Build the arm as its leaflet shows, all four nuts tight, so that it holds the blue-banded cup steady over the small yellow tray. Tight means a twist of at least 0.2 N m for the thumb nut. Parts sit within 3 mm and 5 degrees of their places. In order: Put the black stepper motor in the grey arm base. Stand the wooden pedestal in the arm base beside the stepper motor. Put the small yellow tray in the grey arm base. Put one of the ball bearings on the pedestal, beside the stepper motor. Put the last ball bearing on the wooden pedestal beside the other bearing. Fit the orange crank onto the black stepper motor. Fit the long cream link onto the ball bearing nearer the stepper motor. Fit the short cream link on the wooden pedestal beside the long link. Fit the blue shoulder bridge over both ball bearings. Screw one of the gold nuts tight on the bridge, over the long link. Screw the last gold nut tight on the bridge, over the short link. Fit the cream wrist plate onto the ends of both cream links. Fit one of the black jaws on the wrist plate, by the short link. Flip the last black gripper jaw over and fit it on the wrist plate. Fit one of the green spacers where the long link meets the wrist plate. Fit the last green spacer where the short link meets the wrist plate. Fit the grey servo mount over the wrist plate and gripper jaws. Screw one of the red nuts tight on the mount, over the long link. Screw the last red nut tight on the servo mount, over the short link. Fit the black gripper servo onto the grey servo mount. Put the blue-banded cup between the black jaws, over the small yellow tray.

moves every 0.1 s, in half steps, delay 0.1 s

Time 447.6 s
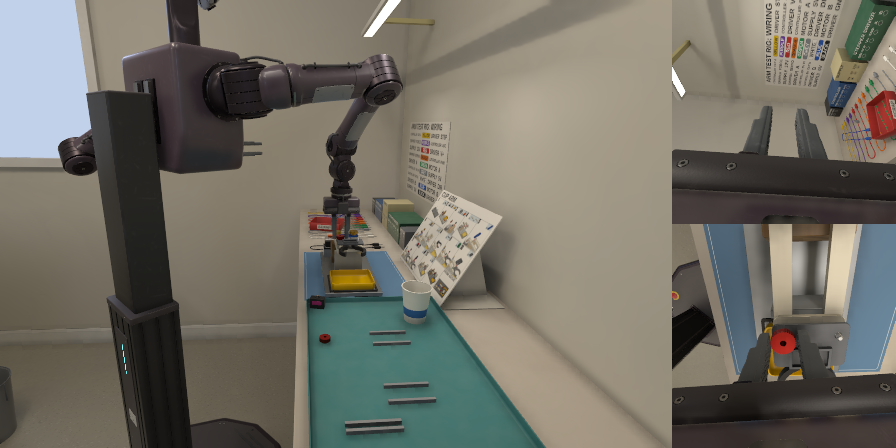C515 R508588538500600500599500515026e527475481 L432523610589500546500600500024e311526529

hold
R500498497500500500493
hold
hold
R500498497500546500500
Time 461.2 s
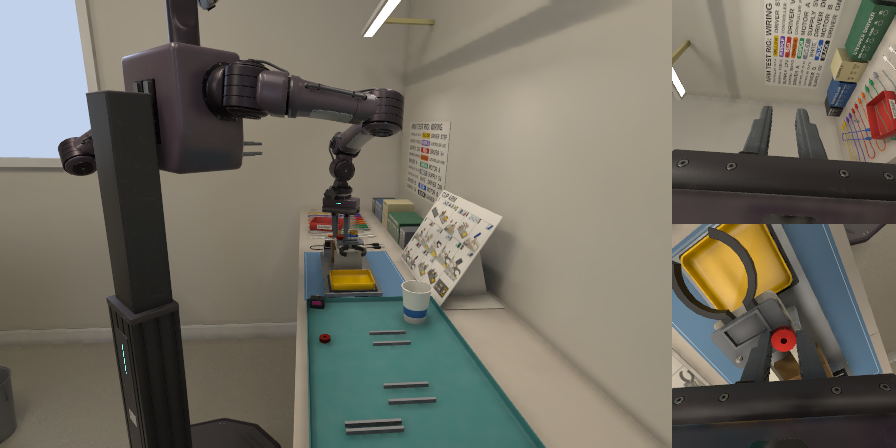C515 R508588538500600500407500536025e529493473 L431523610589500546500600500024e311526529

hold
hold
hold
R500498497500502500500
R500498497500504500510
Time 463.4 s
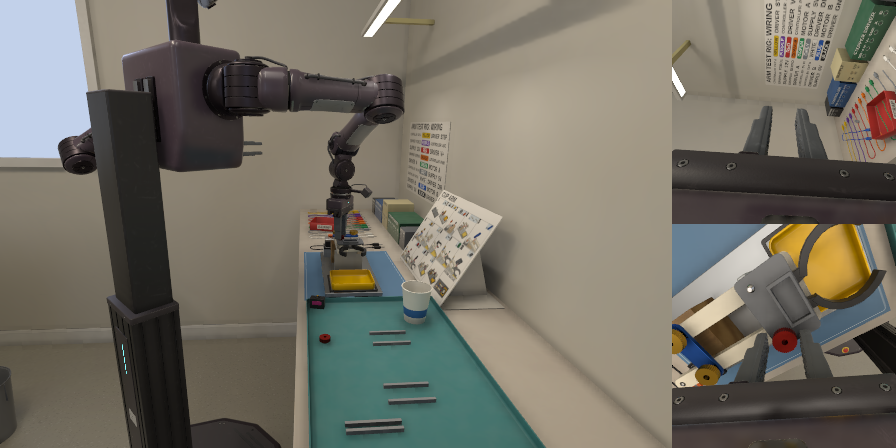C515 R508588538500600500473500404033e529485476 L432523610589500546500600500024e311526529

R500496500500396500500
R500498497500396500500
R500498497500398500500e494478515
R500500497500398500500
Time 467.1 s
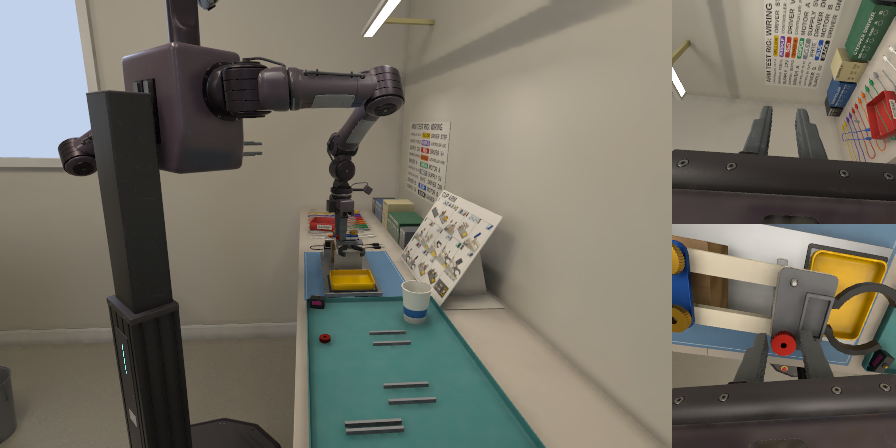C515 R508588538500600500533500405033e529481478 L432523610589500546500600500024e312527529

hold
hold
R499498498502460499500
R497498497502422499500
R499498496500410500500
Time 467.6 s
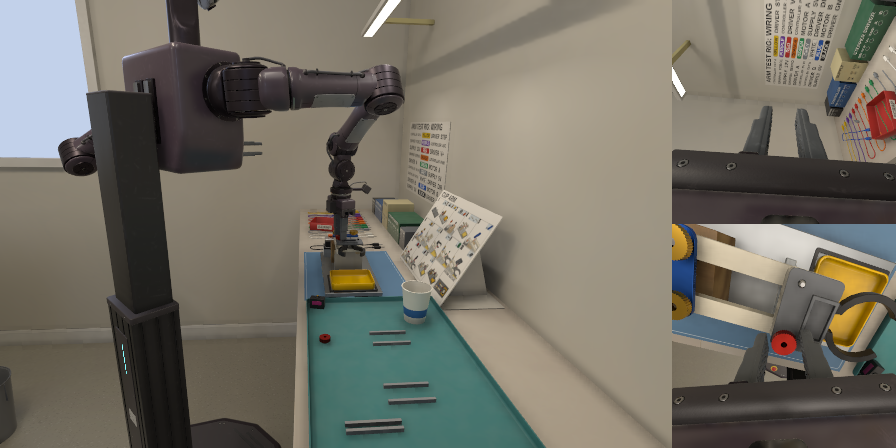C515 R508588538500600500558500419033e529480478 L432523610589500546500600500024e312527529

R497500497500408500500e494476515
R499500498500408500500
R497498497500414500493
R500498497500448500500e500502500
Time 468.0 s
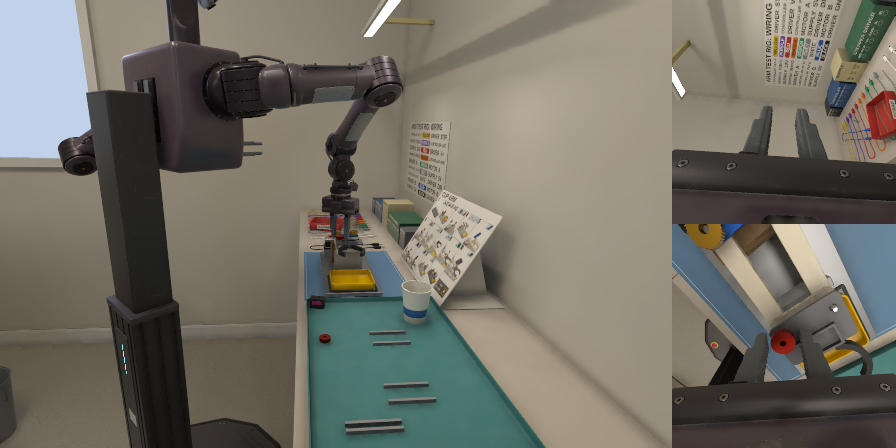C515 R507588538500600500594500466033e528476480 L432523610589500546500600500024e312526529

R500500497500482500500
R500500497
R500498497500500500493
hold
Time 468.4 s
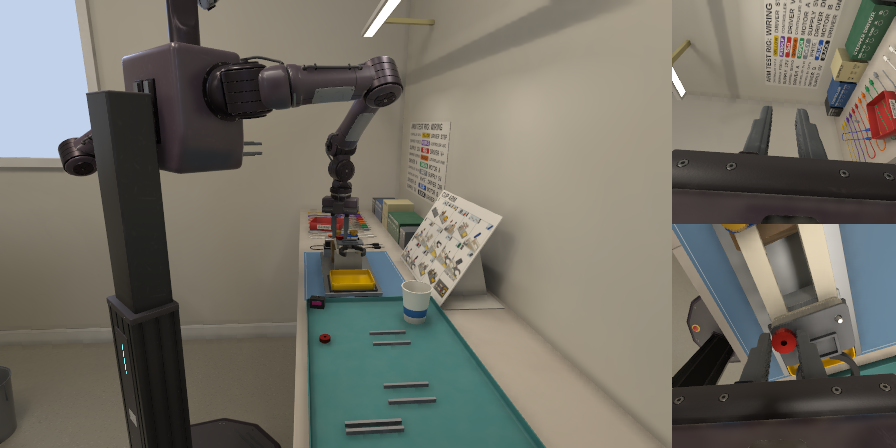C515 R507588538500600500598500482026e528476480 L432523610589500546500600500024e312527529

R499500498500502500493
R497500497500502500504
hold
R500498497
hold
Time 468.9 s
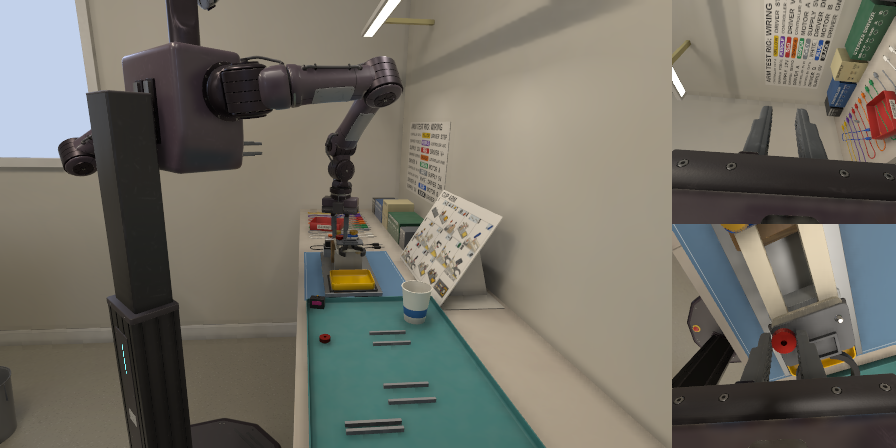C515 R507588538500600500598500481025e528476480 L432523610589500546500600500024e312527529

hold
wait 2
R500500497500544500500
R500500497500590500500
R500500497500606500500e504522492
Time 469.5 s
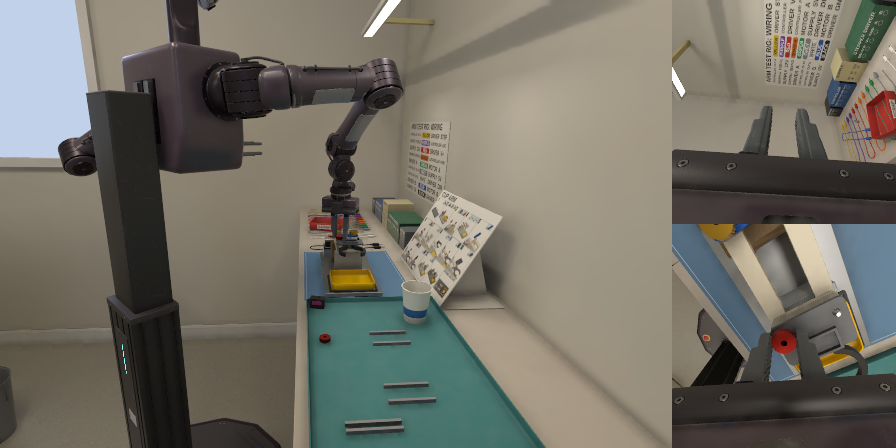C515 R507588538500600500587500451026e528479479 L431523610589500546500600500024e312527529

R502500496502602499504
R502498496502564499500
R500498497500522500500
hold
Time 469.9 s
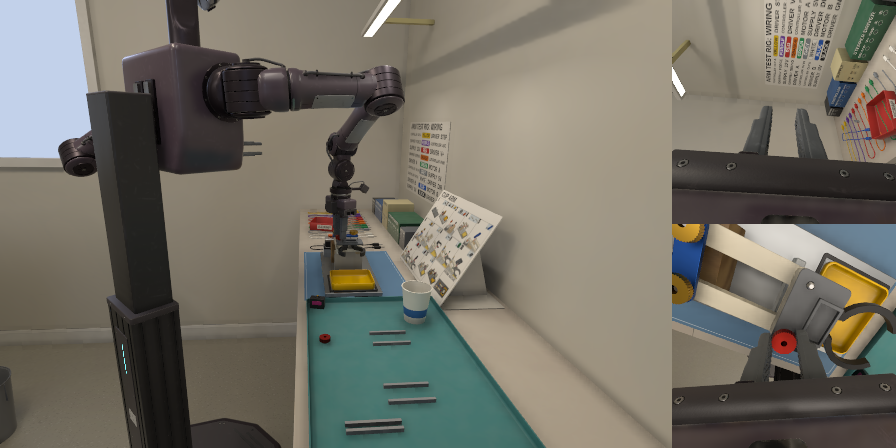C515 R507588538500600501555500416025e529481477 L431523610589500546500600500024e311527529

R500500497500502500504
hold
hold
R503498497500500500490
R505498496500500500513
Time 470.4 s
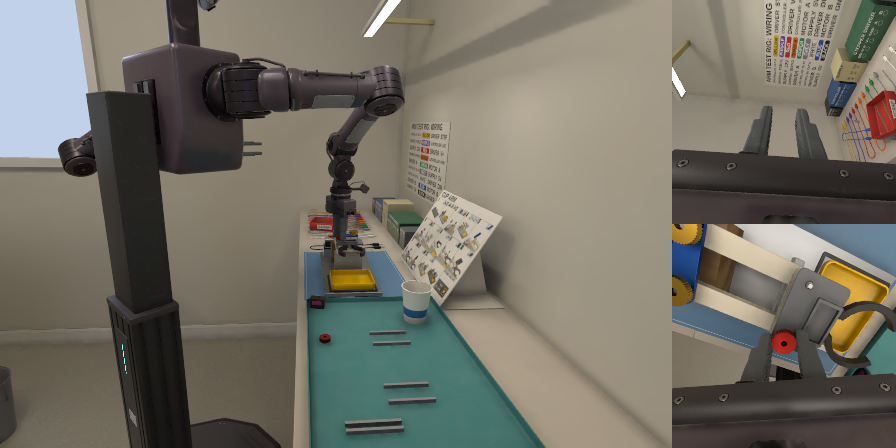C515 R507588538500600500554500416025e529481477 L431523610589500546500600500024e311527529

hold
hold
hold
hold
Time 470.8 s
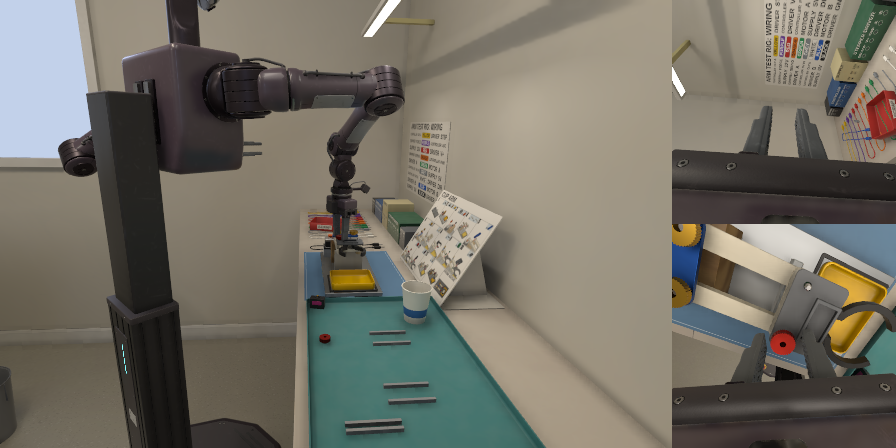C515 R508588538500600500554500416038e529481477 L431523610589500546500600500024e312527529

hold
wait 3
R500484497
R500466497
R495450491500502500500
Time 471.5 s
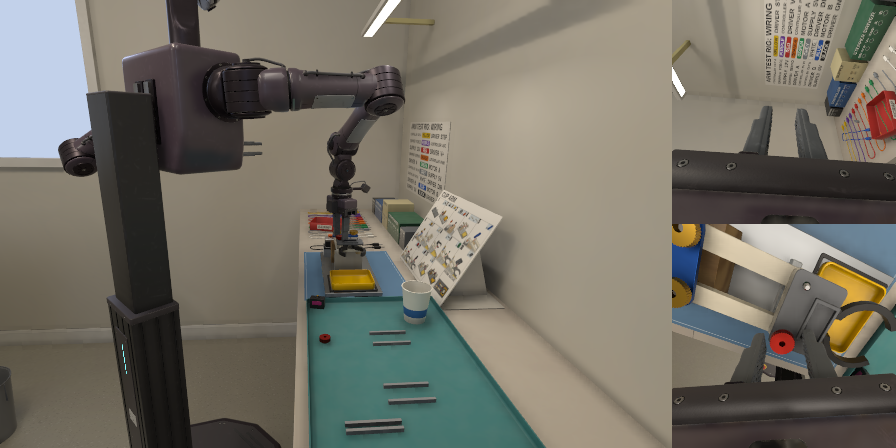C515 R508587537500600500554500416038e529481477 L432523610589500546500600500024e312527529

R491446476500504500500
R481470448500506500500
R473500422500510500500e509498447
R468522410500514500500
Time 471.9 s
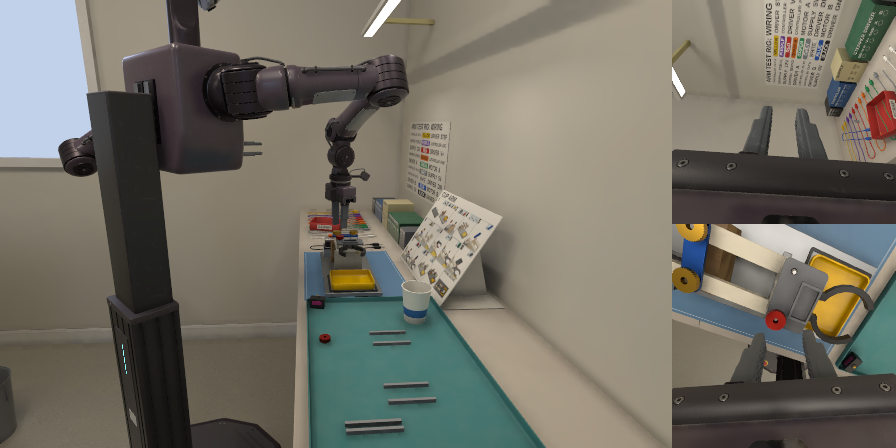C515 R506578532500600501552500415038e530476470 L431523610589500546500600500024e311527529

R467532408500514500500
R469538407498512501500
R470538409500512500500
R473536409500514500500e494534423
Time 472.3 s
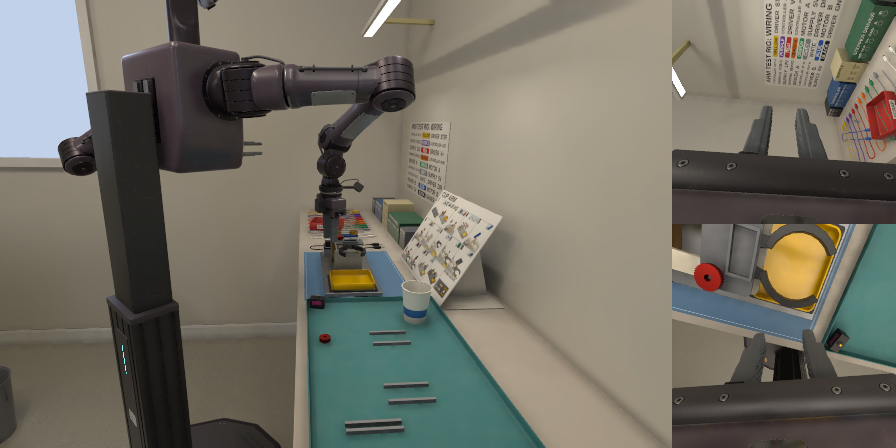C515 R499584512500600500543500410038e532480456 L432523610589500546500600500024e312526529

R476536406500514500500e487536413
R483538406500514500500e479534401
R487538405500512500500e464532395
R493536403500512500500e455516390
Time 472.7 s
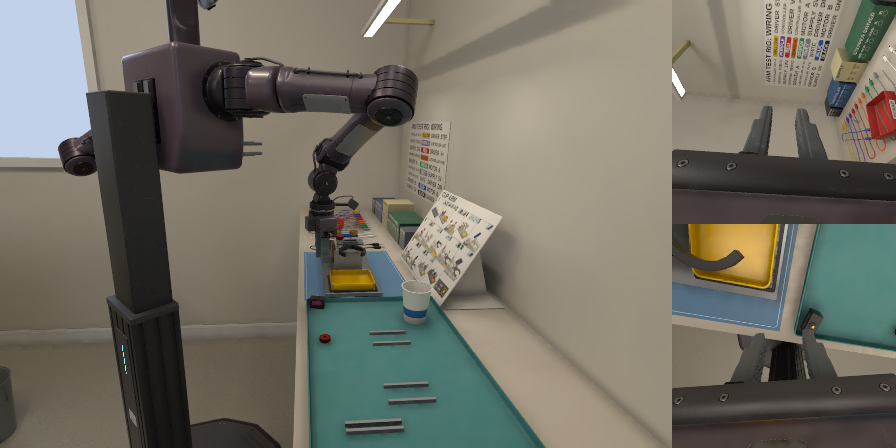C515 R494593493500600500533500406038e529488437 L432523610589500546500600500024e312527529

R500536405500514500500e446500395
R503536408500514500500e441492404
R507536404500512500500e441480417
R510536407500512500500e445474429
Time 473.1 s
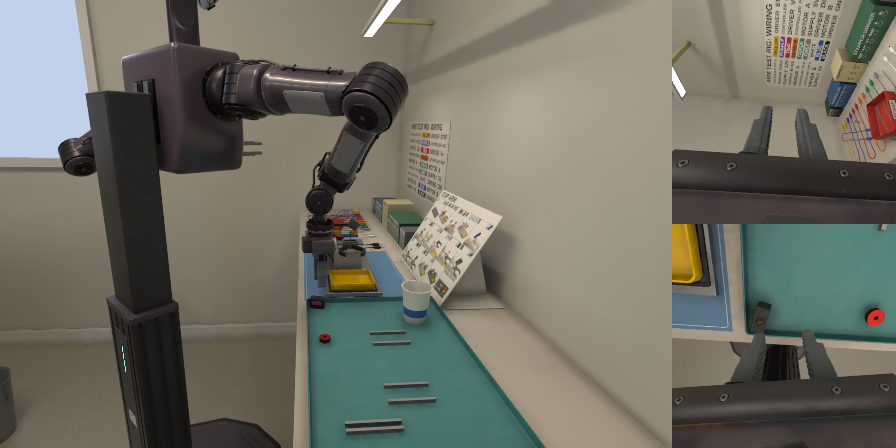C515 R494602469500600500522500403038e514487409 L432523610589500546500600500024e312527529

R513536405500514500500e450468448
R514536406500514500500
R512534413500512500500
R507530433502508499500
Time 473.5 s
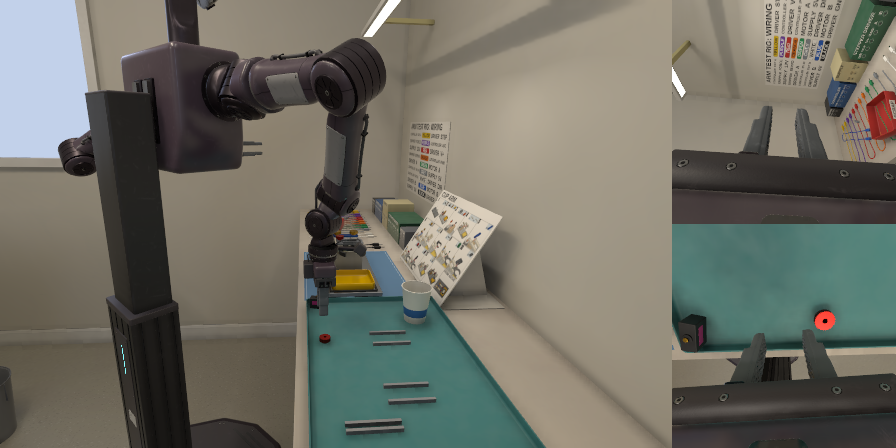C515 R497609451500600500514500401038e507482401 L432523610589500546500600500024e312527529

R505526455502506499500
R502514478
R501504494
hold
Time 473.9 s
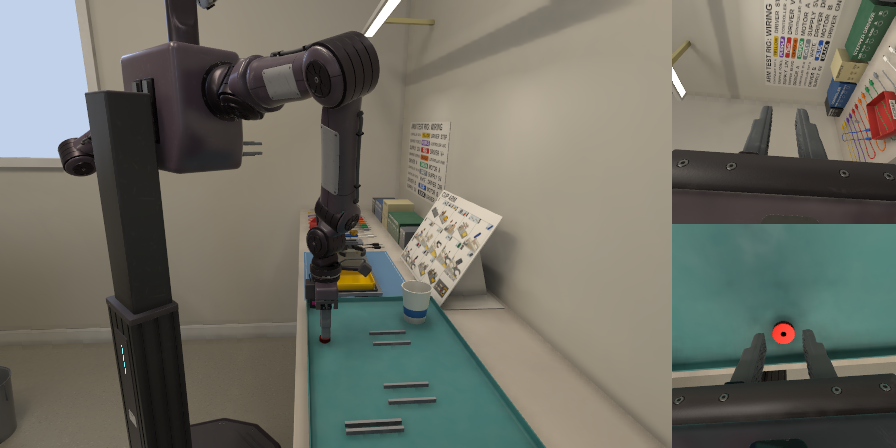C515 R499615440500600500509500400038e505480400 L432523610589500546500600500024e312527529

hold
R497498500
hold
R496498501
hold
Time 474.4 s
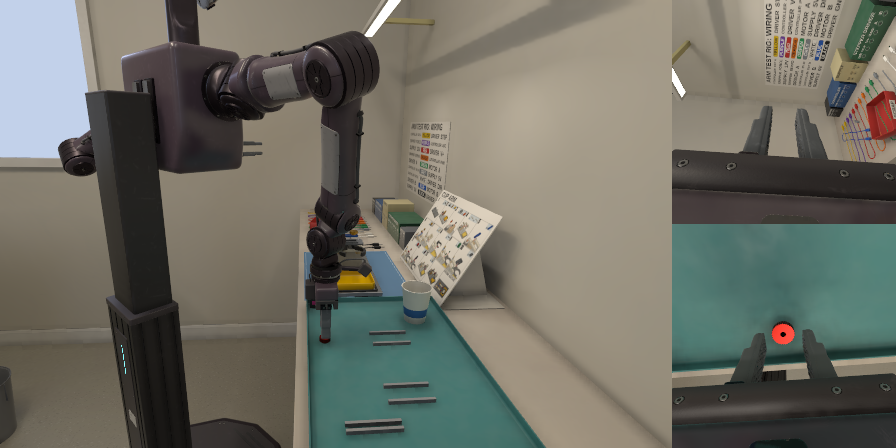C515 R499615440500600500509500400038e505480400 L432523610589500546500600500024e312527529

hold
R498500501
hold
hold
R499512498e518506516 Le498500501
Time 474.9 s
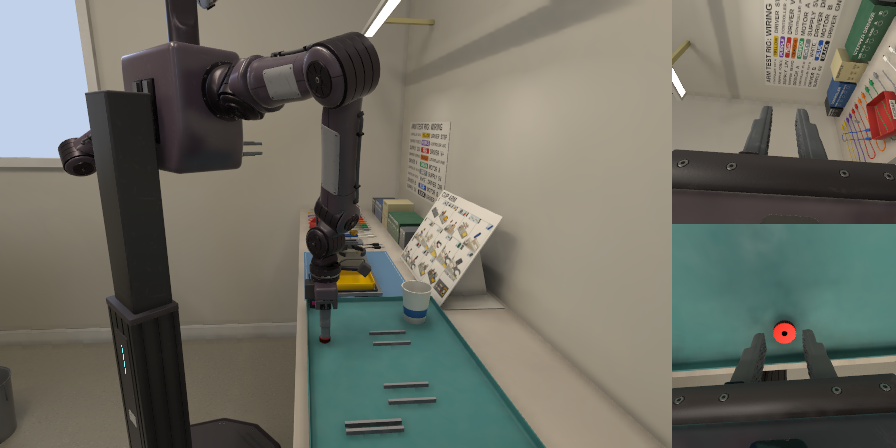C515 R499615441500600500509500400038e505481400 L432523610589500546500600500024e312527529

R499524498e527514524
R497524500
R501514502
R499506498
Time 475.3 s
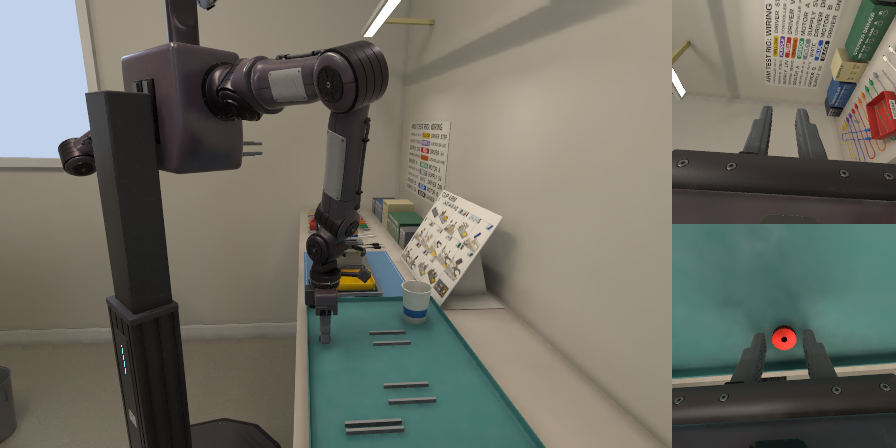C515 R499619441500600500509500400038e509483403 L432523610589500546500600500024e312527530

hold
hold
R497500500499500498493
hold
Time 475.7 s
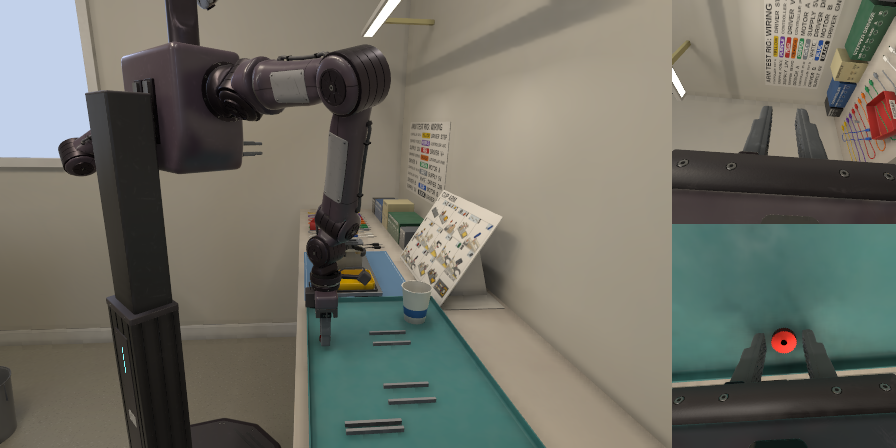C515 R499620440500600500509500400038e510484404 L432523610589500546500600500024e312527530

hold
hold
hold
R499498498500500500493
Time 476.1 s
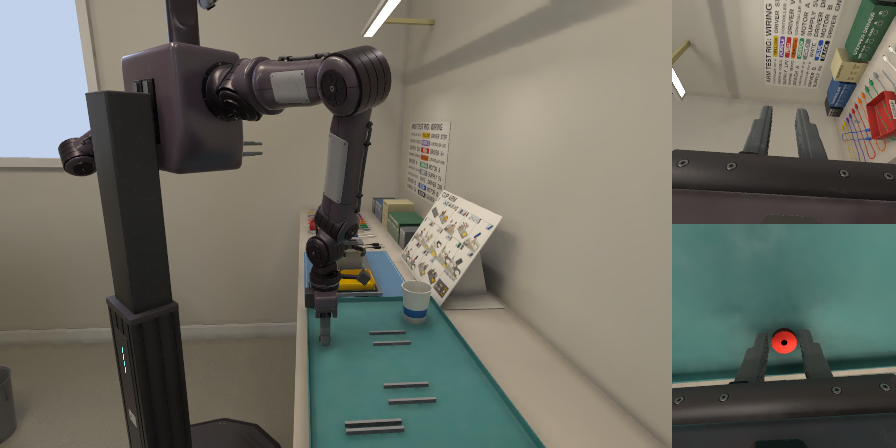C515 R499620440501600500509500400031e510484404 L432523610589500546500600500024e312527530

hold
R498498501500500500493
hold
hold
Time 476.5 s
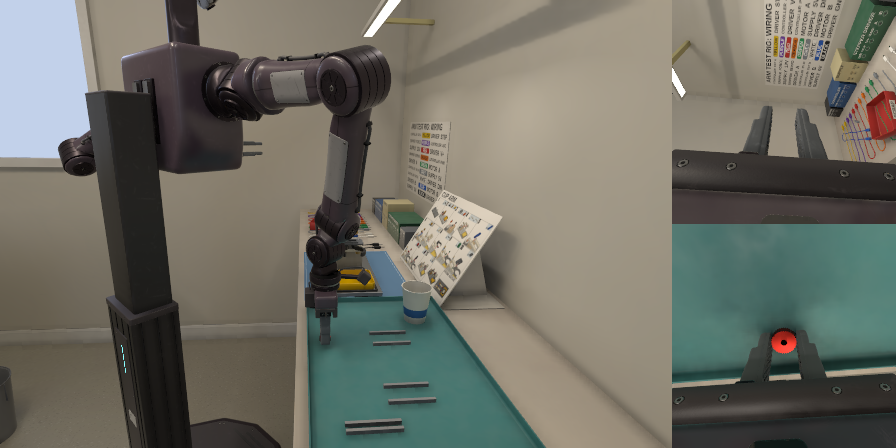C515 R499620440500600499509499400025e510484404 L432523610589500546500600500024e312527530

hold
hold
R501474507500494500500
R504450520500486500500
R510442541500470500500
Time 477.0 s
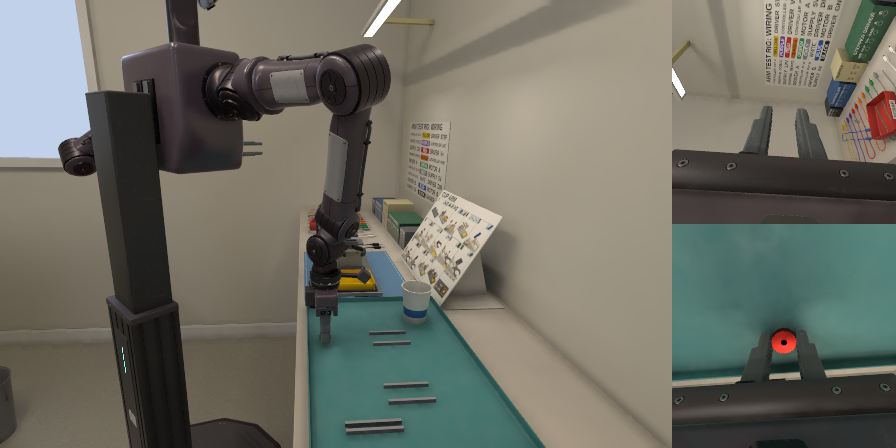C515 R499616442500600500512500401025e507481402 L432523610589500546500600500024e312527530

R515446563500454500500
R519452575500446500500
R520458579498444501500
R521460580498444501500
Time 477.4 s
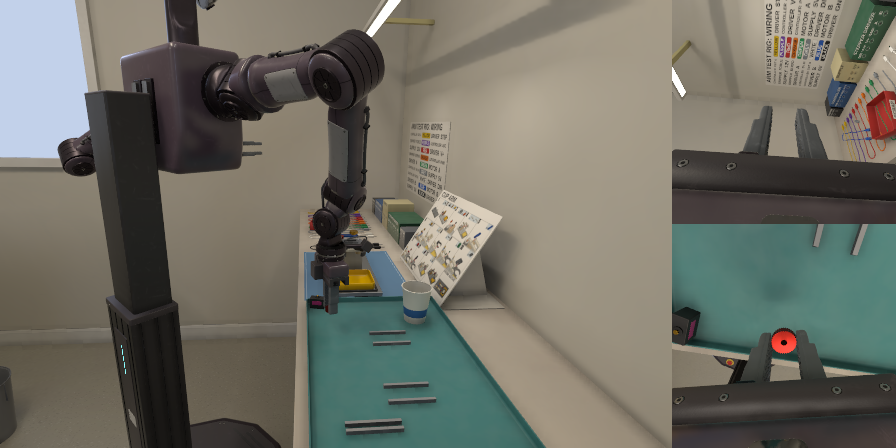C515 R502606454501600500541500409025e507481402 L432523610589500546500600500024e312527530

R520460579500446500500
R519460577500446500500
R519460577500444500500
R520462576500444500500
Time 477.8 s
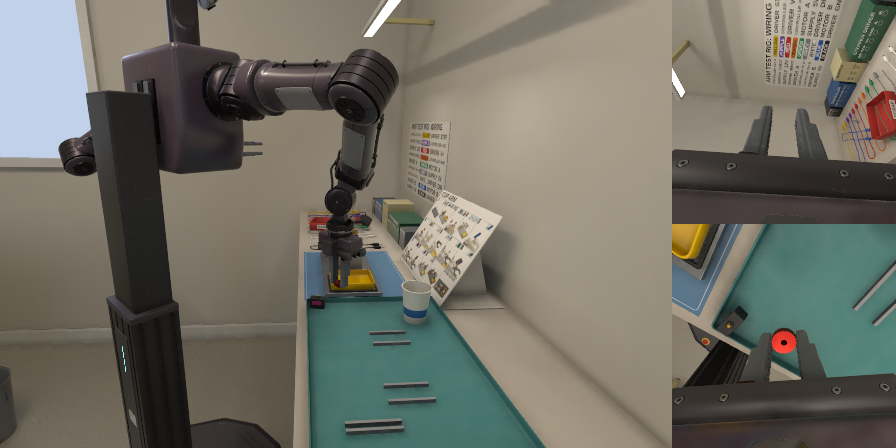C515 R508596473500600500578500438025e517488412 L432523610589500546500600500024e312527529

R519464577500446500500
R520466579500446500500
R520466579500446500500e537508571
R519466577500444500500e532506572
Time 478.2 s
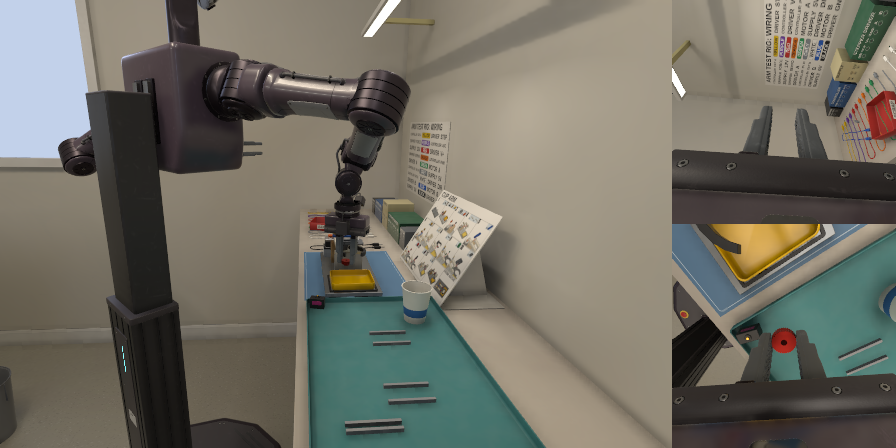C515 R512589489500600500596500470025e522492422 L432523610589500546500600500024e311527529

R520468576500444500500e528502570
R517470576500446500500e525496572
R520470579502446499500e523478579
R519472577500444500500e520464582
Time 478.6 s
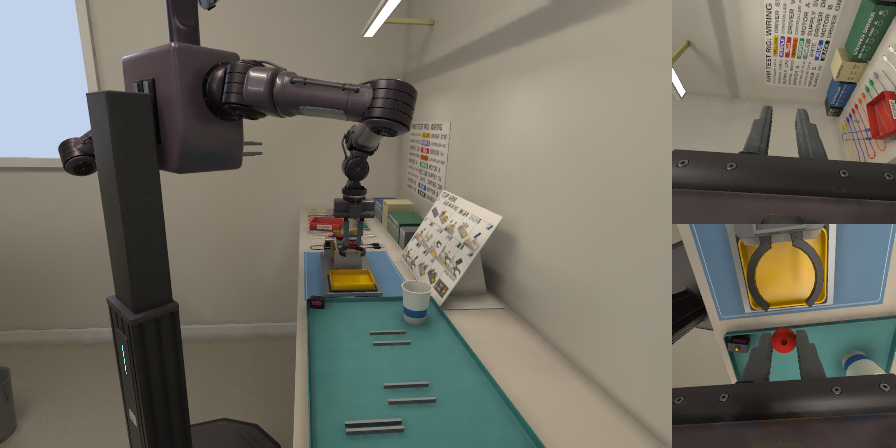C515 R517582506500600500599500512025e529492437 L432523610589500546500600500024e311527529

R519470577500446500500e514458581 Le501498502
R519472577502446499500e508456581 Le501502502
R520476576503446500500e500456580
R518498570500448500500e498468577
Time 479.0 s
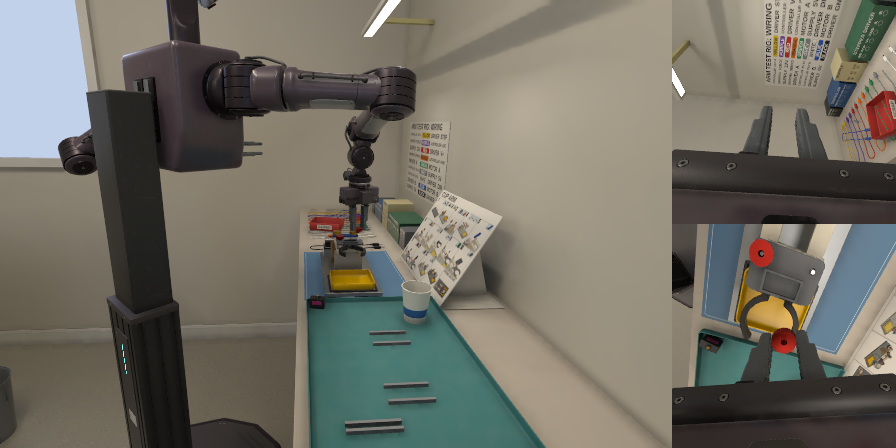C515 R521576524500600500585500552025e532483455 L432523610589500546500600500024e312526529

R516522561500456500500e494492572
R510534538502474499500
R504532512502490499500
R500518497
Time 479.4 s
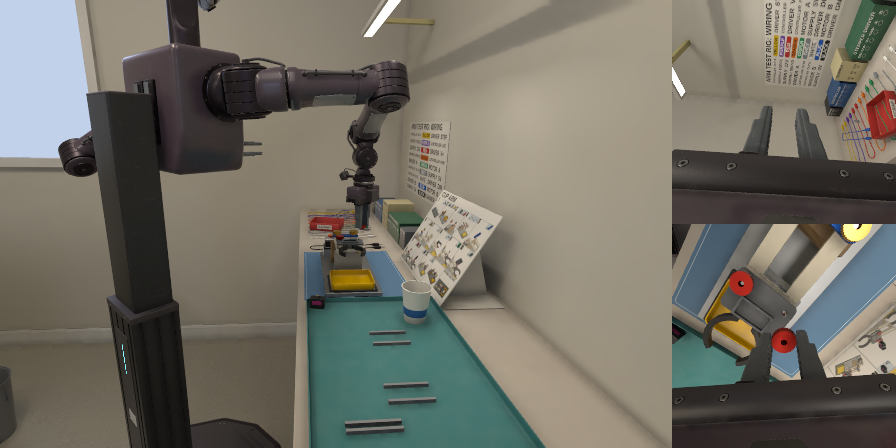C515 R525581537500600500565500576025e531481470 L432523611589500546500600500024e311527529

hold
hold
hold
hold
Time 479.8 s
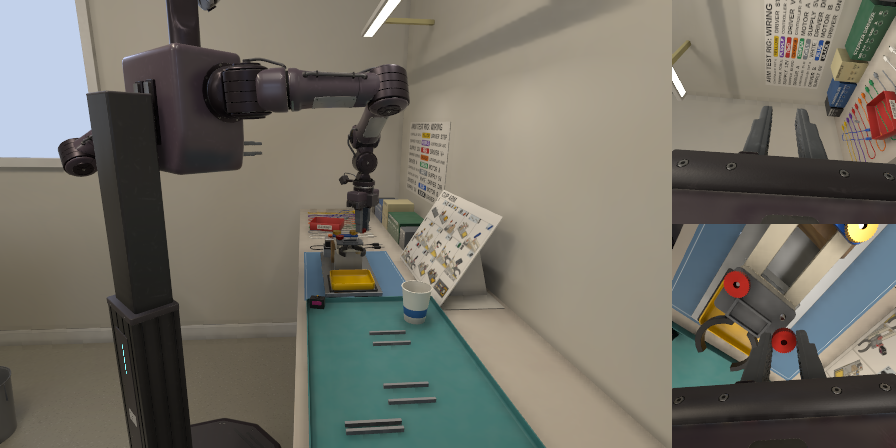C515 R525582537500600500564500576025e531481470 L432523610589500546500600500024e311527529

hold
hold
hold
hold
R491508502
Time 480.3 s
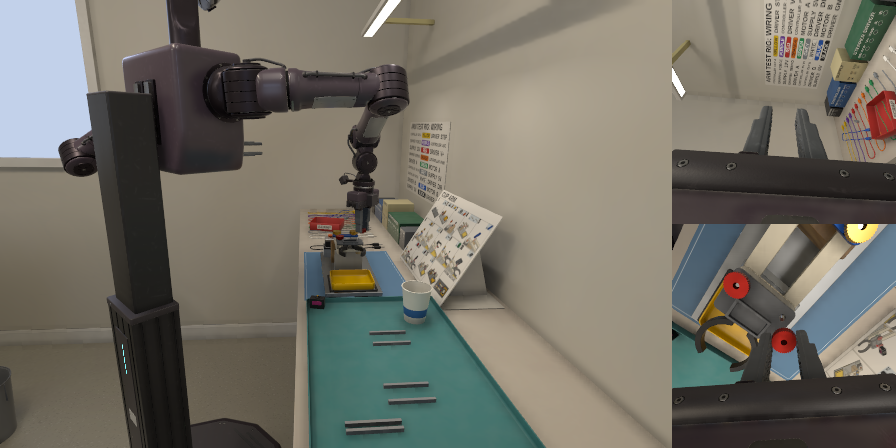C515 R525582537500600500564500576025e531481470 L432523610589500546500600500024e311527529

R483516508
R486518508
R491516505
R496512501
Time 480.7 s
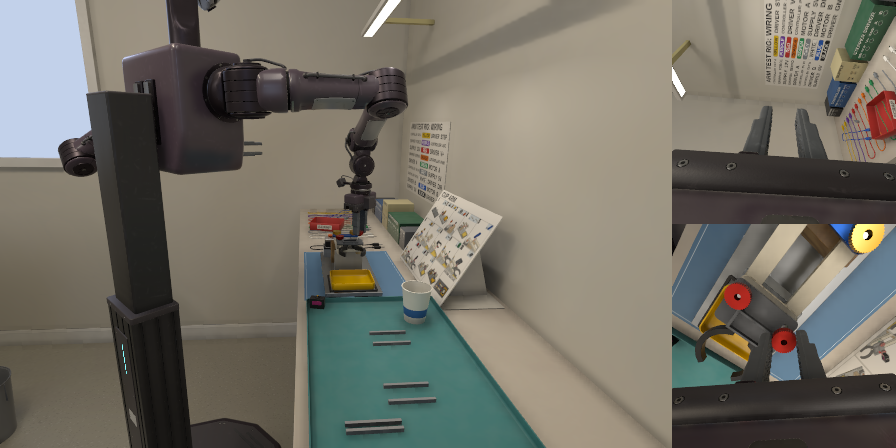C515 R523585538500600500564500576025e530483472 L432523610589500546500600500024e311527529

R499508498
R497504497
R497502497
hold
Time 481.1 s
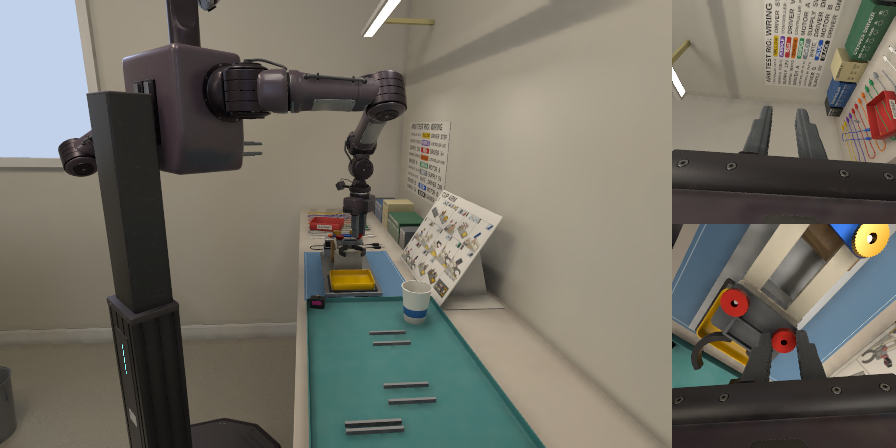C515 R522587539500600500565500576025e530484473 L432523610589500546500600500024e311527529

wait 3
R499500496
hold
R499500496498498501500
hold
hold
R499500496500548500500
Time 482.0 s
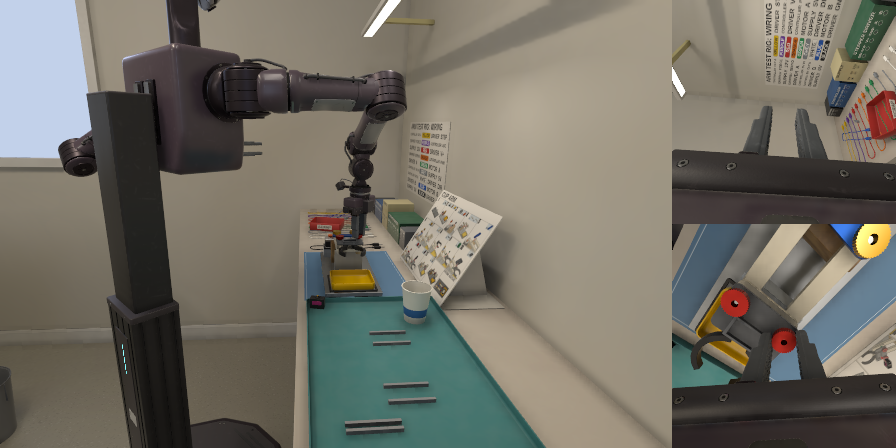C515 R522587539500600500564500577025e530484473 L432523610589500546500600500024e311527529

R499500496500596500500
R499500496498612501500
R499500496498614501500
R499500496500614500500e499518498
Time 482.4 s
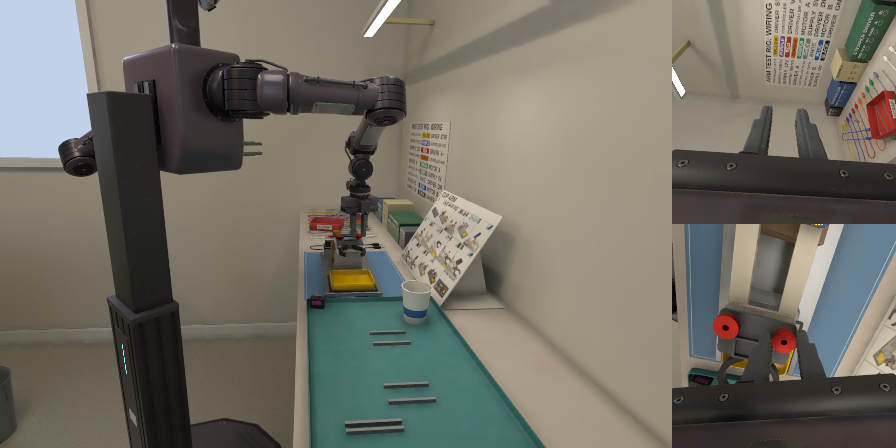C515 R522587539500600500595500531025e530487472 L432523610589500546500600500024e311527529

R499500496500614500500
R502500496500612500500
R502500496500612500500
R502500496500614500500
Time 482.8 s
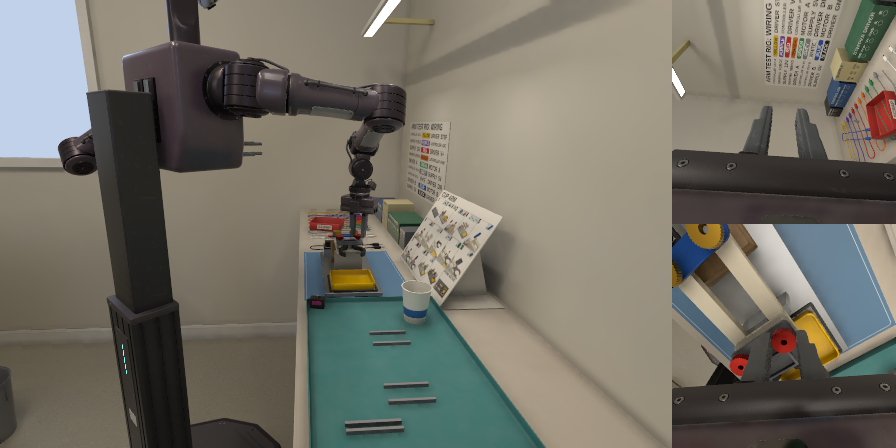C515 R522587539500600500585500448025e530492470 L431523610589500546500600500024e312526529

R502500496500614500500e498514501
R502500496498614501500e500498503
R501500494500612500500
R501500494500612500500e500500503
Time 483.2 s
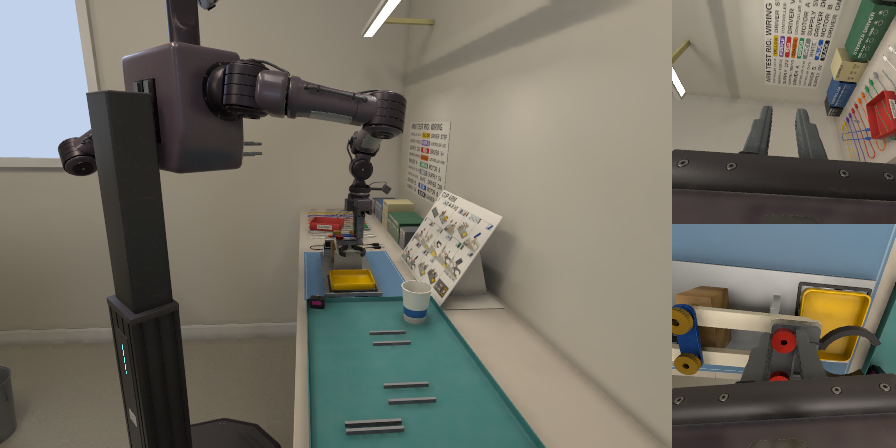C515 R522587539499600500505500400025e530494469 L431523610589500546500600500024e312526529

R501500494500614500500e501492507
R501500494498614501500
R501500494498614501500e500498503
R501500494500612500500
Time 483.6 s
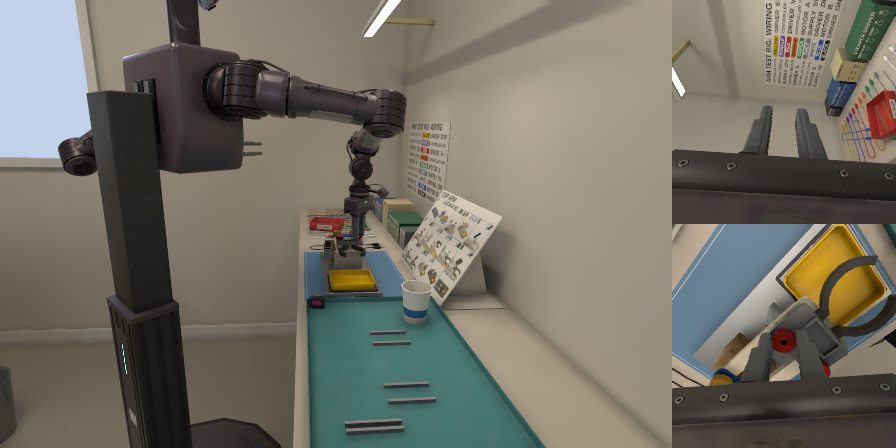C515 R522587539499600500428500431025e530494469 L431523610589500546500600500024e311527529

R501500494497612500500e498506504
R501500494498614501500e499496506
R499500493498614501500
R499500493498612501500e499500506
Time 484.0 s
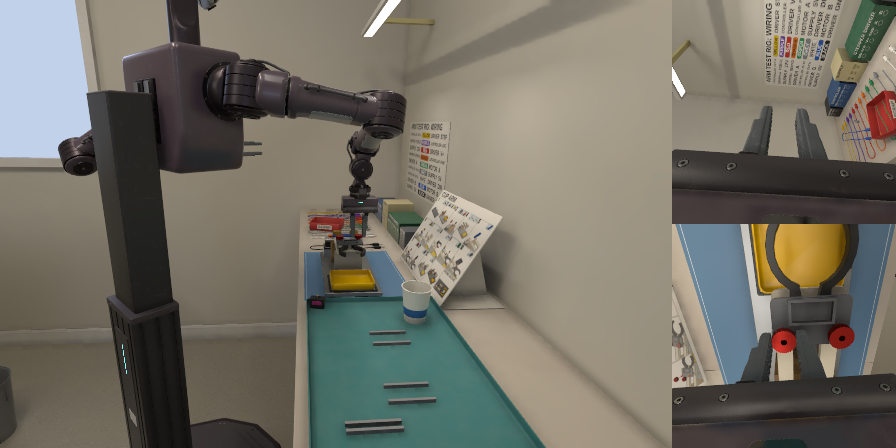C515 R522588539500600501400500498025e530494469 L432523610589500546500600500024e311526529

R499500493498612501500e499500506
R499500493498614501500
R499500493500606500510
R501500494500566500508e498508504
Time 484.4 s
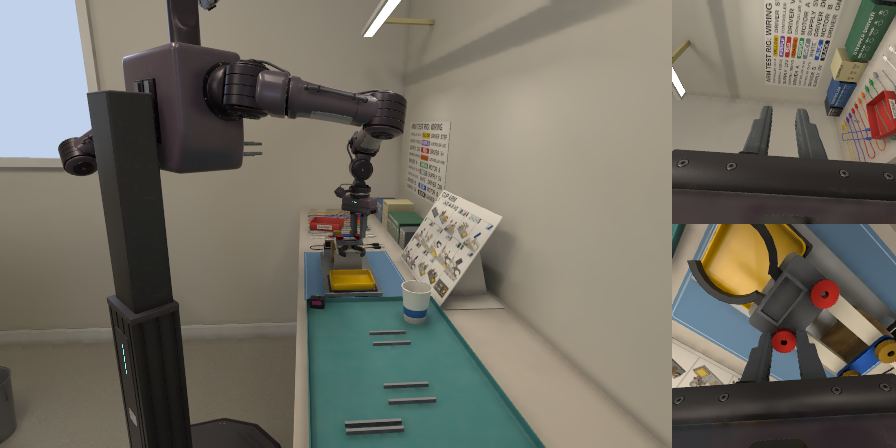C515 R522588539500600500433499575025e530495469 L432523610589500546500600500024e311526529

hold
hold
R499498498500500500500
hold
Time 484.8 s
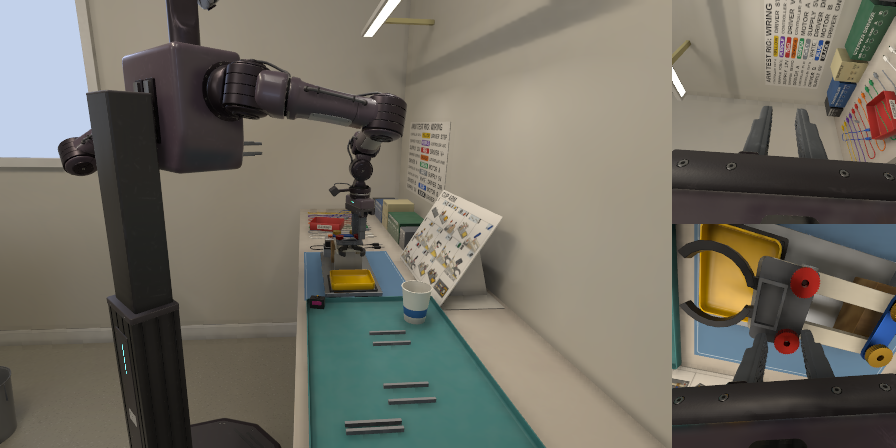C515 R522588538500600500458500591033e530496469 L432523610589500546500600500024e311526529

R500498500
hold
hold
hold
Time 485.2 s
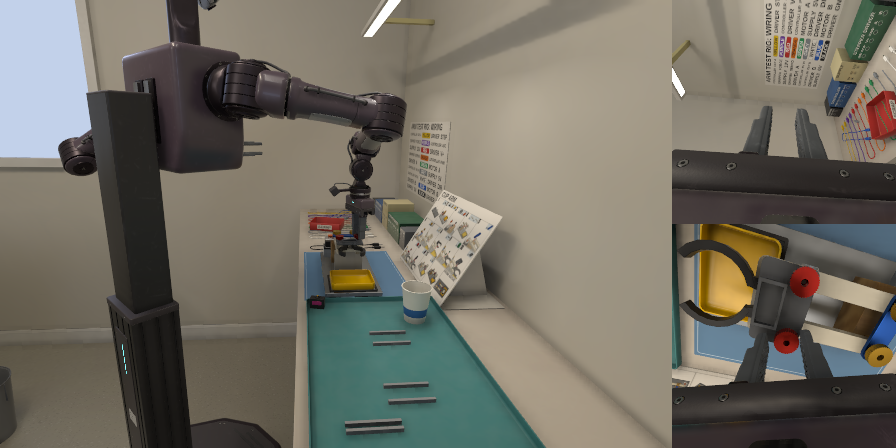C515 R522588538500600500458500591033e530496469 L432523610589500546500600500024e312526529

hold
R499498498500450500500
R500498500500402500500
R500498503500386500500e502478512
R500500500500384500500
